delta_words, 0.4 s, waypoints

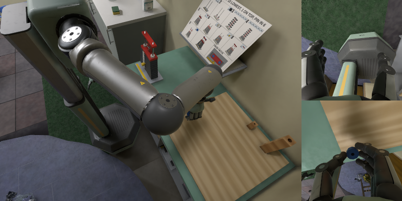R 225 701 338, 1 100 0, 26 0 -97, 27, tips 0 -21 145, 23 16 146, 0 24 147, -23 16 145. L -550 1230 893, -10 98 -18, 97 13 18, 126, tips 0 76 145, 23 -74 147, 0 -74 147, -23 -74 147. Base. Camera 1701, 2 86 51, 100 -2 0

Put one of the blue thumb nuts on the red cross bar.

R left 42 up 52 away 89 ccw 25 tipleft 1 close 15t500503499i500501500m500492498r500501501 L right 0 B500500500
